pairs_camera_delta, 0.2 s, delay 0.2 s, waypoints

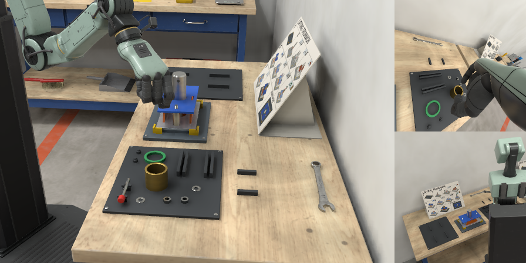R -106 -65 1126, 1 88 47, 61 37 -70, 21, tips 22 28 129, 22 84 130, 8 52 90, -13 48 80. Base. Camera 1512, 1 -88 -47

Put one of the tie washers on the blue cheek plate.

position x=-17 y=+59 z=-78 rotation rx=-1.3 ry=+14.6 rz=+7.7 grip=-3 thumb thumb_x=+0 thumb_y=+1 thumb_z=+0 index index_x=+0 index_y=-2 index_z=+0 middle middle_x=+0 middle_y=+0 middle_z=+1 ring ring_x=+0 ring_y=+1 ring_z=+0 | base forward=+0 left=+0 turn_left=+0.0
